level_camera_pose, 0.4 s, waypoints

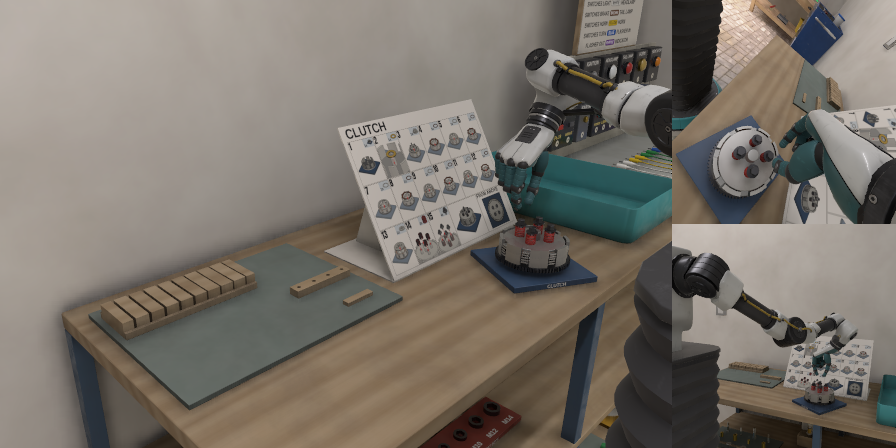R 348 378 1058, 1 100 0, -78 1 -62, 9, tips 15 30 124, 15 64 126, 6 43 74, -10 40 66, -21 39 60. Base. Camera 512, 0 37 93, 100 1 0
R587595514501600500422501438009t500500500i500500500m500500500r500500500l500500500 B500500500

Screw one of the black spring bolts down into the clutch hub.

R587603513500600500423500436008t500499500r500500499l501500500
